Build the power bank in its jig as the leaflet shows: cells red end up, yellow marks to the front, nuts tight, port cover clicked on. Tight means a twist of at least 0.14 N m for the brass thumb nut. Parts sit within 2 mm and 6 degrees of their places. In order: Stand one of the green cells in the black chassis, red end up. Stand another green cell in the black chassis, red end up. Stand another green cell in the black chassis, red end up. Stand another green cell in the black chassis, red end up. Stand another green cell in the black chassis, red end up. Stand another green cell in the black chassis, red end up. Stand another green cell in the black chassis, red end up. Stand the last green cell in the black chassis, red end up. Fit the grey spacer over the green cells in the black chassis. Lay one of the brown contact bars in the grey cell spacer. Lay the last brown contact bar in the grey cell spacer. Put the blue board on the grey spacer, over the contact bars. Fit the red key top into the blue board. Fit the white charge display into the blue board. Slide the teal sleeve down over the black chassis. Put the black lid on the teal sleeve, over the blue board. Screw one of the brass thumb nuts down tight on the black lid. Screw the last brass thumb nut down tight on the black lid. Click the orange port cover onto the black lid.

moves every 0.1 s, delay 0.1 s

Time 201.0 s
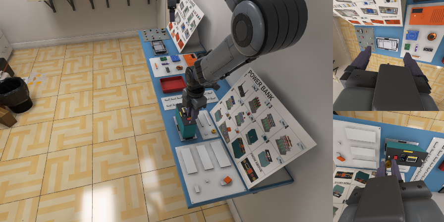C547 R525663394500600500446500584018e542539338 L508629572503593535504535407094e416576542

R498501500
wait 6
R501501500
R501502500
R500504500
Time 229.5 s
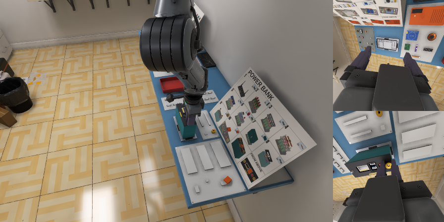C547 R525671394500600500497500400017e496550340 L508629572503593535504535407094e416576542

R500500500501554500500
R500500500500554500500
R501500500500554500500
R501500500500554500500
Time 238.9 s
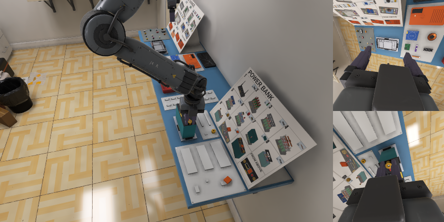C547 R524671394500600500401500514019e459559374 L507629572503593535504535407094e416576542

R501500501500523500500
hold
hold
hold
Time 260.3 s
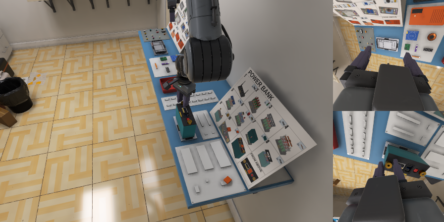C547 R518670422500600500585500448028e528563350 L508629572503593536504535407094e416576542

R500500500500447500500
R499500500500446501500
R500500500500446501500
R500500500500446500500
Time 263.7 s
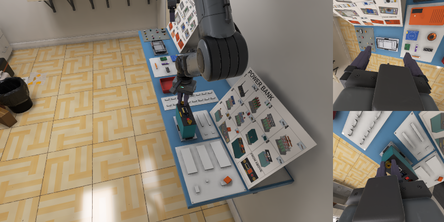C547 R519670422500600500581500442017e527562349 L508629572503593535504535407094e416576542

R499500500500554500500
R500500500500554501500e464502499
R500500500500554501500
R500500500500554500500
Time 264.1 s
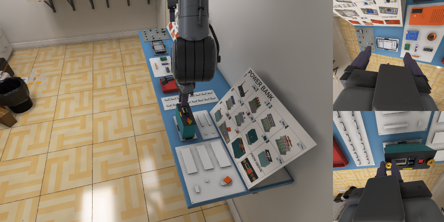C547 R519670422499600500512500401017e510563349 L508629572503593535504535407094e416576542

R499500501500554500500
R500500501500554500500e452501513
R500500501500554500500
R500500501500554500500
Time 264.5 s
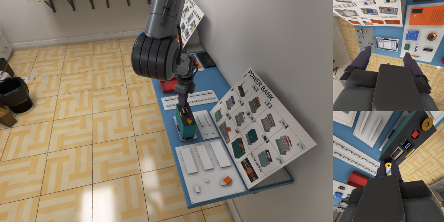C547 R519670422500600500427500432017e488564354 L508629572503593535504535407094e416576542

R500500501500554500500e452499529
R500500501500554500500
R500500501500554500500e456499540
R500500501500553500500
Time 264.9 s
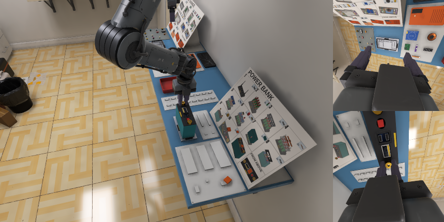C547 R518670422500600500400500509017e467563369 L508629572503593536504535407094e416576542

R500500500500554500500e464498549
R500500500500549500500
R500500500500540501500
R500500500500526501500e489498528
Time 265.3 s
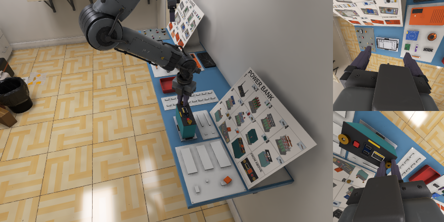C547 R518670422500600500428500570017e454561390 L508629572503593536504535407094e416576542

R500500500500511500500
hold
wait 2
R500500500500500500515
R500500500500500500510
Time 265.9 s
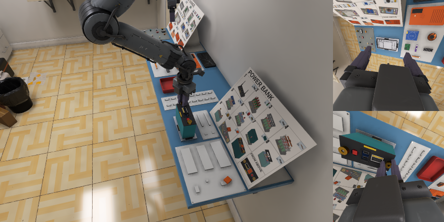C547 R518670422500600500432500573017e453561393 L508629572503593536504535407094e416576542

hold
hold
hold
hold
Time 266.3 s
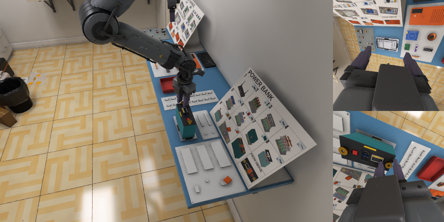C547 R518670422500600500432500573027e453561393 L508629572503593536504535407094e416576542

R500500500500492500500
R500500500500479500500
R501500500500466500500e518503463
R501500500500454500500
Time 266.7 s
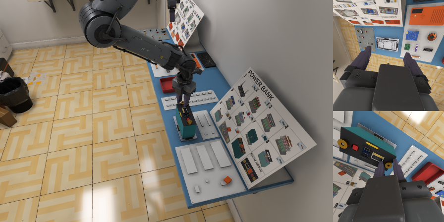C547 R519670422500600500409500542027e457562384 L507629572503593536504535407094e416576542

R500500500500447500500e535504450
R499500500500446500500
R500500500501446500500e543502458
R500500501501446501500
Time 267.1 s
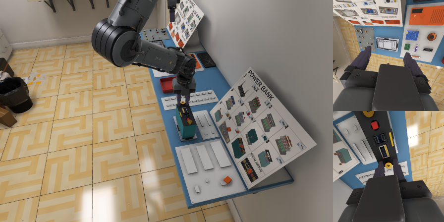C547 R518671422500600500408500461027e475563363 L508629572503593536504535407094e416576542

R500500500500446501500
R500500501500446500500e551500475
R500500501501447500500
R500500500500447501500e549500485
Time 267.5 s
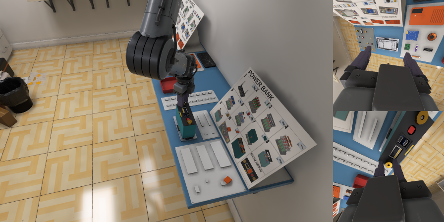C547 R519670422500600500458500409027e497563352 L508629572503593536504535407094e416576542

R499500501500446501500
R501500500501446500500
R500500500501447500500
R499500500500447500500
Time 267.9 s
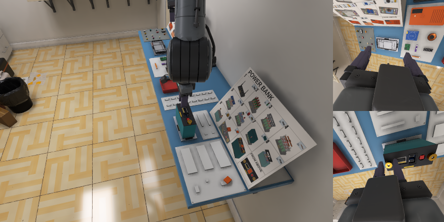C547 R519670422500600500548500412027e517563348 L508629572503593536504535407094e416576542

R500500501500446500500
R500500500500446501500
R500500500500446500500e533499507
R500500500500446500500
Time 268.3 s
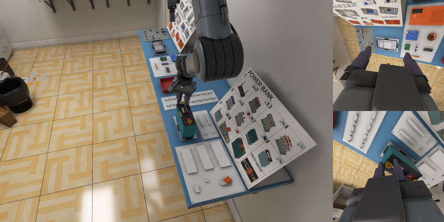C547 R518670422500600500594500466027e532562350 L508629572503593536504535407094e416576542

R500500500500446500500
R499500500500446500500
R499500500500446500500
R500500500500446500500
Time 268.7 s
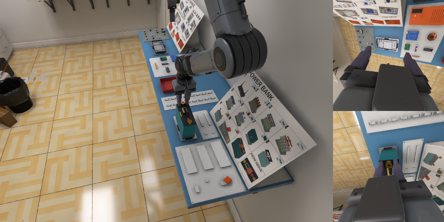C547 R518670422500600500583500556027e543562354 L508629572503593536504535407094e416576542

R500500500500446500500
R500500500500446500500
R500500500500451500500e521498513
R500500500500460500500
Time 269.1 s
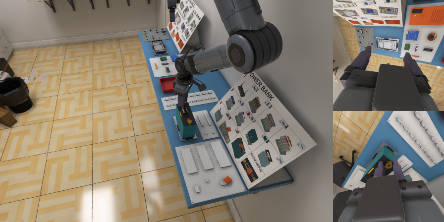C547 R518670422500600500520500598027e552561359 L508629572503593536504535407094e416576542

R500500501500473500500
hold
R500500500500498500500
hold
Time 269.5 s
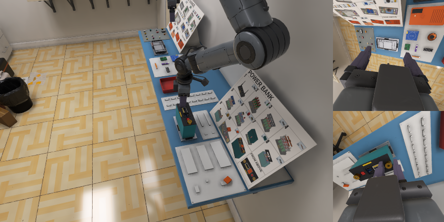C547 R518670422500600500503500600027e555560361 L508629572503593536504535407094e416576542

R500500500500500500483
R500500500
hold
hold
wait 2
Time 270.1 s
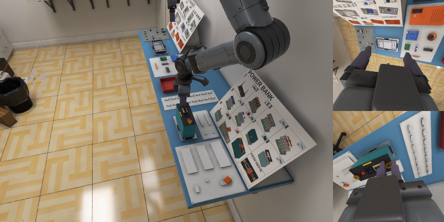C547 R518670422500600500503500600018e555560361 L508629572503593536504535407094e416576542

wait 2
R500500500500508500500
R500500500500521500500
R500500500500535500500
R500500500500546500500
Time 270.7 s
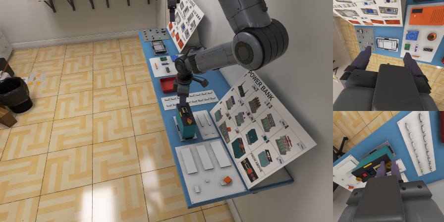C547 R518670422500600500525500597017e551561359 L508629572503593536504535407094e416576542

R500500500500552501500
R500500500500554501500
R500500500500554500500
R500500500499554500500
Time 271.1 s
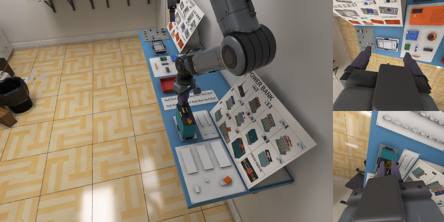C547 R519671422500600500591500541017e542562354 L508629572503593535504535407094e416576542

R500500500499554500500
R500500500500554500500e477502493
R500500500500554500500
R499500500500554500500
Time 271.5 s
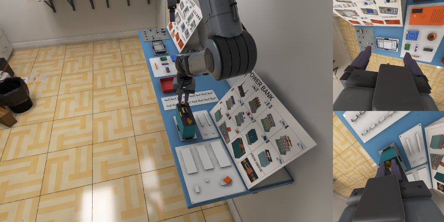C547 R519671422500600500592500460017e531563350 L508629572503593535504535407094e416576542

R499500500500555500500
R499500500500555500500
R499500500500554500500e465501499
R499500500500554501500
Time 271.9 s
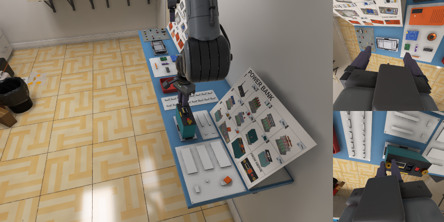C547 R519671422500600500531500405017e516563349 L508629572503593535504535407094e416576542

R499500500500554501500
R499500500500554500500
R499500501500553500500e454501512
R500500501500554500500
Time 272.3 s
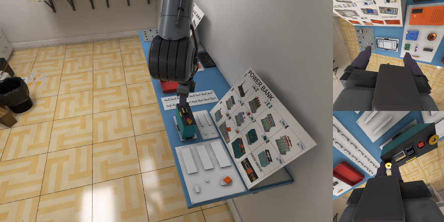C547 R519671422500600500451500413017e495564352 L508629572503593535504535407094e416576542

R500500501500554500500
R500500501500554500500e452500528
R500501501500554500500
R500501501500554500500e456499539
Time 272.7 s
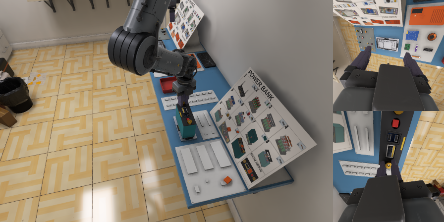C547 R519671422500600500402500478017e473563364 L508629572503593535504535407094e416576542

R500501501500554500500
R500501501500554500500e463498549
R500501501500549500500
R501501501500540500500
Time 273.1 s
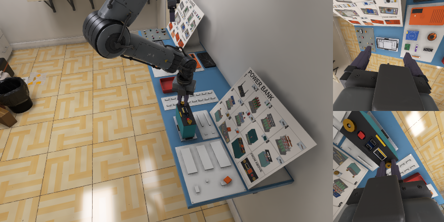C547 R518671422500600500416500555017e456562384 L508629572503593536504535407094e416576542

R500501501500526500500e489499528
R500500500500511500500
hold
hold
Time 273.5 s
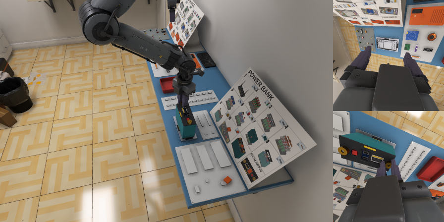C547 R518671422500600500432500574017e453561392 L508629572503593536504535407094e416576542

R501501501500499500514
R501501501500499500510
hold
hold
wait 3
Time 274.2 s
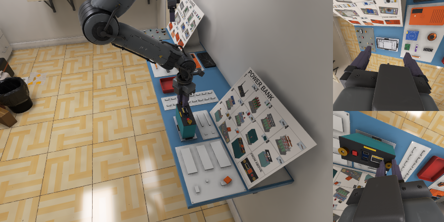C547 R518671422500600500432500574027e453561392 L508629572503593536504535407094e416576542

hold
R501499501500492500500
R500499501500479500500
R501500500500465500500e519503463
